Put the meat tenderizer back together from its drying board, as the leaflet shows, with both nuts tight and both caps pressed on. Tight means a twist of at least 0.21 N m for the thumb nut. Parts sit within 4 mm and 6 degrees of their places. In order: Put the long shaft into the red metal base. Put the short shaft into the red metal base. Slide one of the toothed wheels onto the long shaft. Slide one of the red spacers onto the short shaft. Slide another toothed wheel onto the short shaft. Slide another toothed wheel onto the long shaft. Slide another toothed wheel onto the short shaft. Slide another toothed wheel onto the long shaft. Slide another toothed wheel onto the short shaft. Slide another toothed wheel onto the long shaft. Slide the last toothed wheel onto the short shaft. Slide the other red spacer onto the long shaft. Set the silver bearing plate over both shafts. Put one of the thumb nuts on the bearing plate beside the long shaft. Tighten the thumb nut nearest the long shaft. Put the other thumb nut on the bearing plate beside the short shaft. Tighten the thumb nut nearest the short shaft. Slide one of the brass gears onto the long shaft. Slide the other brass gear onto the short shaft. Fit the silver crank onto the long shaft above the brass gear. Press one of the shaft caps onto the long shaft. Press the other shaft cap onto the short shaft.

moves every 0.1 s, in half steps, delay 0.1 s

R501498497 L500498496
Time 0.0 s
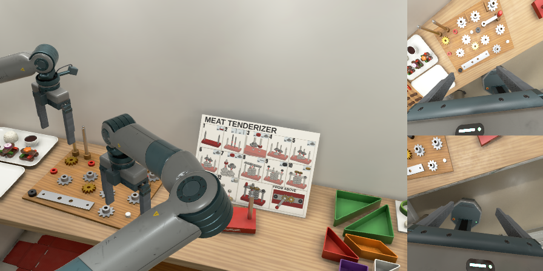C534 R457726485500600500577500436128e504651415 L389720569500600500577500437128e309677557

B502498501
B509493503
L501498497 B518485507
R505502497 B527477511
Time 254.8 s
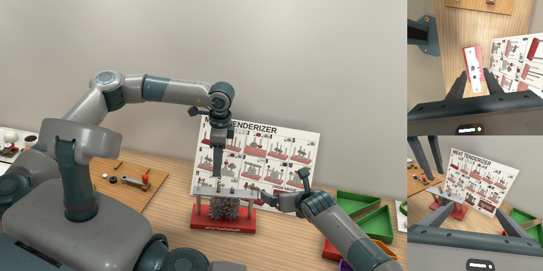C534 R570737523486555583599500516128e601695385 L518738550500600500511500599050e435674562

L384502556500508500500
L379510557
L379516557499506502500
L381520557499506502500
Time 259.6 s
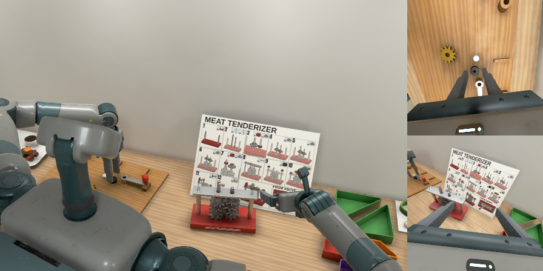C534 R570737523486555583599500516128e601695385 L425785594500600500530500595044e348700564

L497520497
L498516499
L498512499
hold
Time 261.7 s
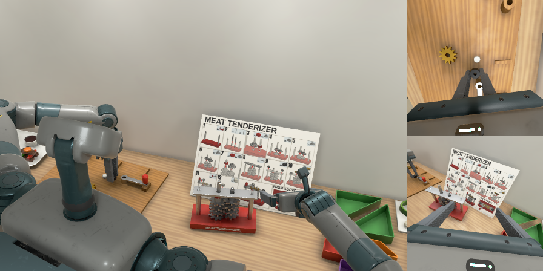C534 R570737523486555583599500516128e601695385 L425785594500600500526500596028e347701564

L514440492500466500500
L519438487500460500500
L526440483500454500500
L534442479500450500500
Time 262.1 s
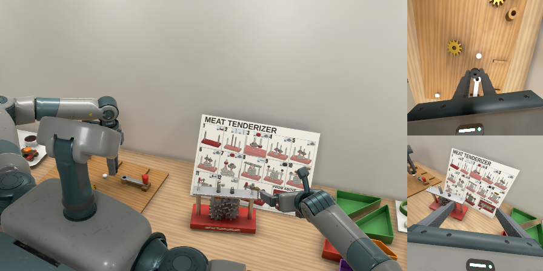C534 R570737523486555583599500516128e601695385 L427776594500600500508500600028e347698564

L541448475500450500500e533474514
L546450471500450500500
L552450470500450500500
L553452467500448500500
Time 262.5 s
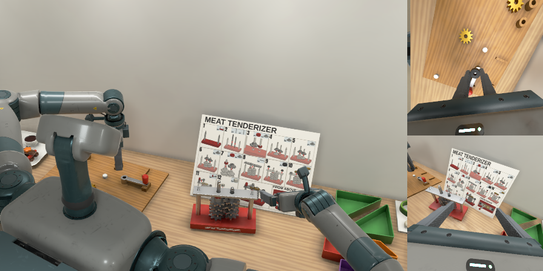C534 R570737523486555583599500516128e601694385 L434768590500600500481500598028e351694566

L553450467500448500500
L551450466500448500500
L551452466500450500500
L553454465500450500500e551472511
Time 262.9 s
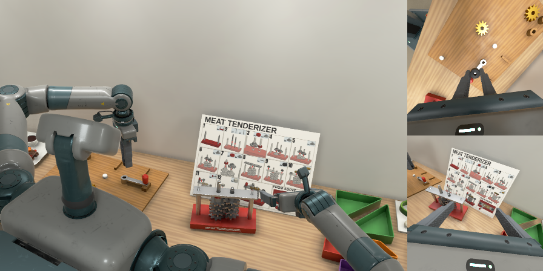C534 R570737523486555583599500516128e601694385 L442761585500600500454500589028e357691568

L553456467500450500500
L554454469500448500500
L554454469500448500500
L554458469500448500500
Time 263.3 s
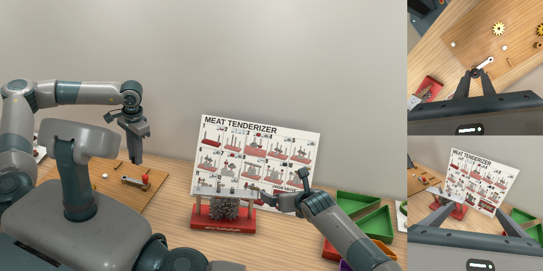C534 R570737523486555583599500516128e601696385 L451754581500600500432500573028e365686570

L553460467500448500500
L555460465500450500500
L554458463499450498500
L554460463499450498500
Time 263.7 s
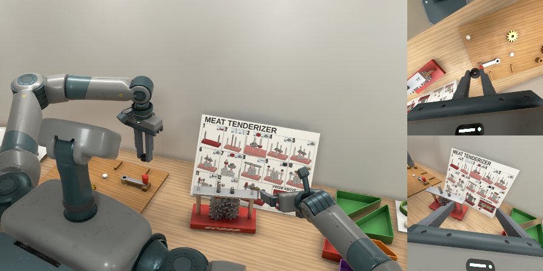C534 R570737523486555583599500516128e601696385 L460748576499600500414499551028e373682571

L555460465499448498500
L557462464500448500500
L555466467500448500500e564466499
L557472464500448500500
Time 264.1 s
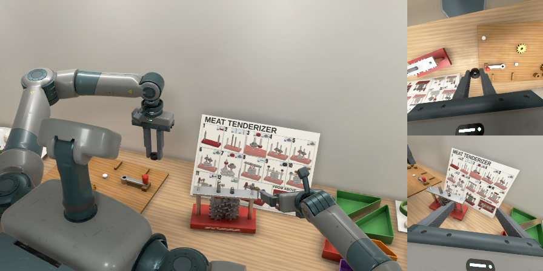C534 R570737523486555583599500516128e601696385 L469742571500600500403500526028e382678571

L557478464500450500500
L558484462499450498500
L558488462499450498500
L559490459499448498500
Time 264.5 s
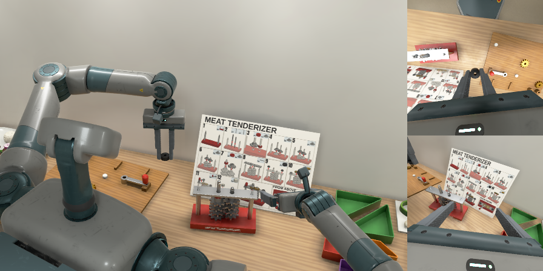C534 R570737523486555583599500516128e601695385 L478739565500600500400500498028e391673571

L559494459500448500500
L562496461500448500500
L562498463500450500500
L562500463500450500500
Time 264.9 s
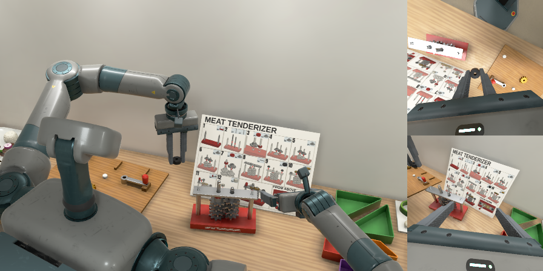C534 R570737523486555583599500516128e601695385 L488738559500600500405500470028e402671570

L558502462499450498500
L554502461499450498500
L550506464499452498500
L545510467500456500500
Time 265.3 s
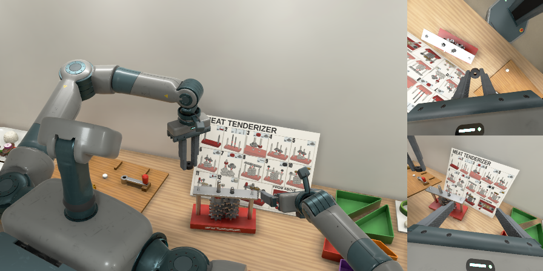C534 R570737523486555583599500516128e601695385 L497738554500600499416500446028e412669568

L538518473500462500500
L530526480500466500500
L517536487502472499500
L508542492501476498500
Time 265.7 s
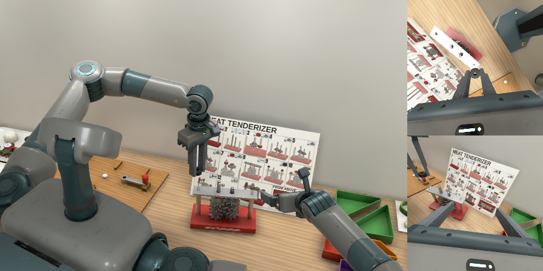C534 R570737523486555583599500516128e601695385 L504741550500600499429499429028e420669566

L501546496499480498500
L498544499499482498500e507518502
L496540499500486500500
L496532501500488500500
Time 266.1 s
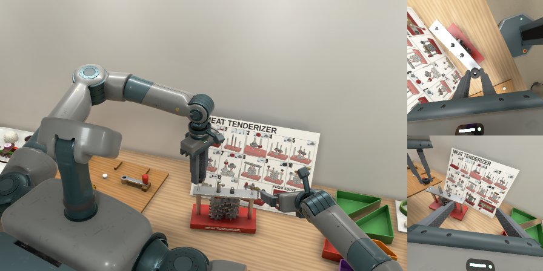C534 R570737523486555583599500516128e601695385 L505749549500600500438500422028e421672566

L496522501
L498514501500494500500
hold
hold
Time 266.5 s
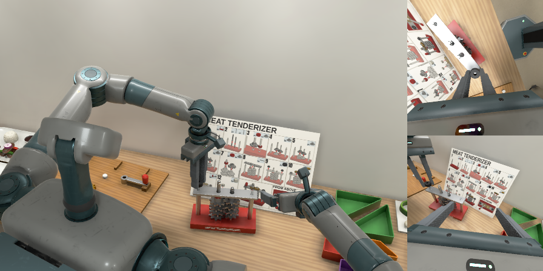C534 R570737523486555583599500516128e601695385 L504753549500600500442500419028e422673567

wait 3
L496498499
L494498500
hold
hold
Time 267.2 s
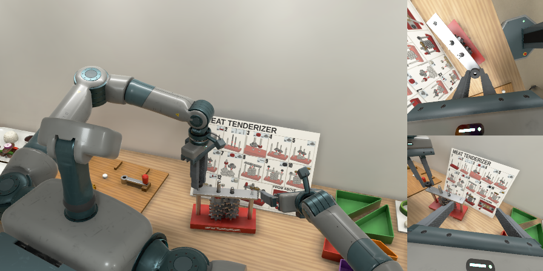C534 R570737523486555583599500516128e601695385 L504753549500600500442500419028e422673567

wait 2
L498498501
L498500501
L500502500
L498504501
L498506501
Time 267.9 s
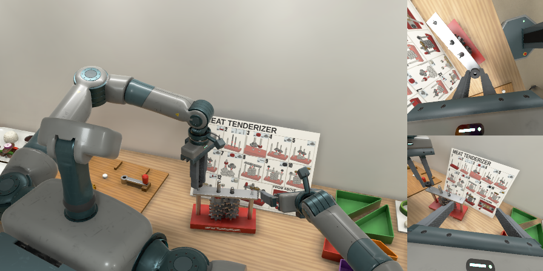C534 R570737523486555583599500516128e601695385 L504753550500600500442500419028e422673567

L498508499
L498510499
L498512499
L498512501
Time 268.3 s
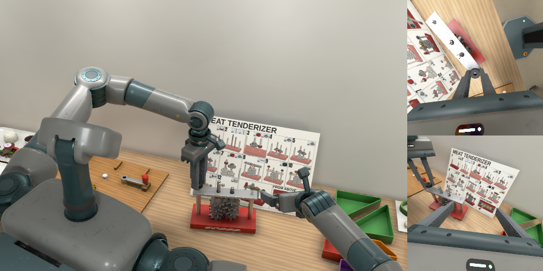C534 R570737523486555583599500516128e601695385 L504754550500600500442500419028e422674567

L498512501
L498510501
L498508501
L498506501
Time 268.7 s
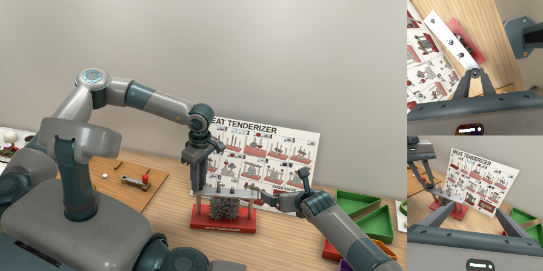C534 R570737523486555583599500516128e601695385 L505757550500600500442500419028e422676567

L498504501
hold
hold
L498504501500524500500
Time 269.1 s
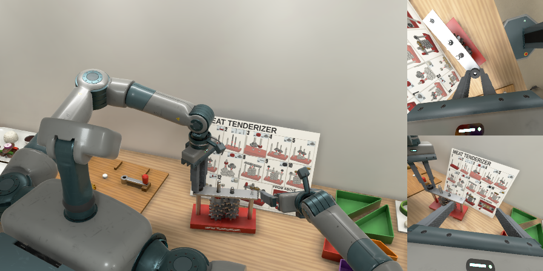C534 R570737523486555583599500516128e601695385 L505757550500600500442500419028e422676567

L498504501500550500500
L498504501500590500500
L498504501500620500500
L498504501500642500500
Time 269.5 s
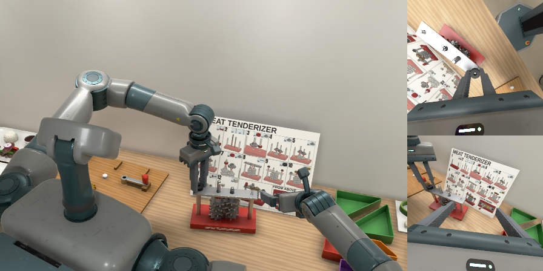C534 R570737523486555583599500516128e601696385 L505757550500600500421500438028e422677567

L498504501500650500500
L496504501500654500500
L496502501500656500500
L496502499500656500500e499516502
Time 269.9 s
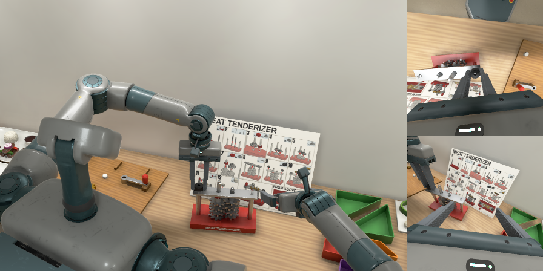C534 R570737523486555583599500516128e601696385 L505757549500600500401500513028e422680568

L496502499500652500500
L496502499500632500500
L496502499500606500500
L496502499500570500500
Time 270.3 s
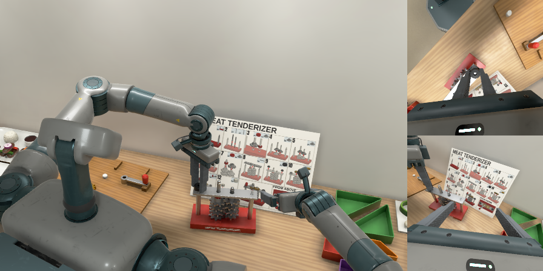C534 R570737523486555583599500516128e601696385 L505757549500600500439500579028e422682568

hold
hold
hold
hold
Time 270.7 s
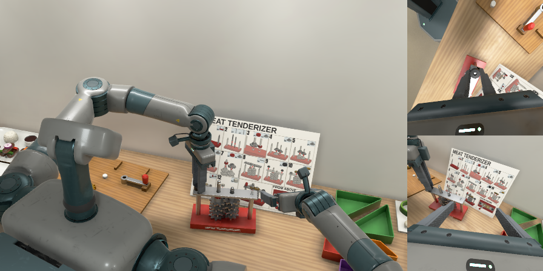C534 R570737523486555583599500516128e601696385 L505757549500600500458500591028e422683568

hold
L496504499500516500500
L496504499500536500500
L496504499500574500500
L494504500500608500500
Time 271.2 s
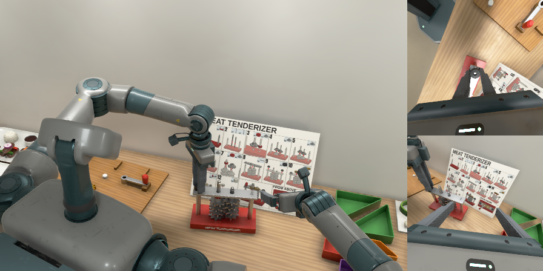C534 R570737523486555583599500516128e601696385 L505757549500600500464500593028e422684568

L494504500500634500500
L494504500500646500500e502514501
L494504500500650500500
L494504502500650500500
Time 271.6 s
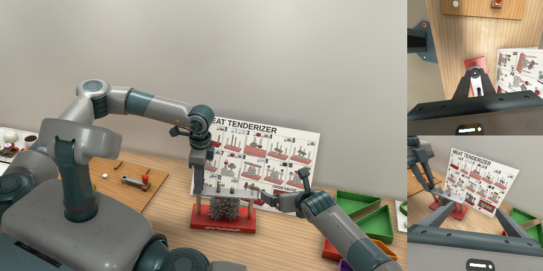C534 R570737523486555583599500516128e601696385 L505757548500600500526500597028e422686569

L494504502500650500500
L494502502500650500500
L494502502500652500500
L494502502500652500500
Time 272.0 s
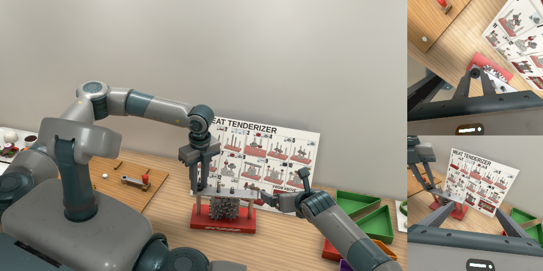C534 R570737523486555583599500516128e601695385 L505757548500600500587500549028e422687569

L494502502502652499500e504508499
Re501496504 L494502502502652499500
L494502502502652499500
L494502502502650499500
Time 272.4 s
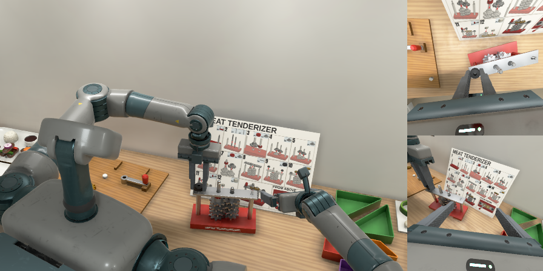C534 R570737523486555583599500516128e601696385 L504757549500600500595500470028e421689569

L496502501502650499500
L497502503500646500500
L497504503500622500500
L496504501500592500500
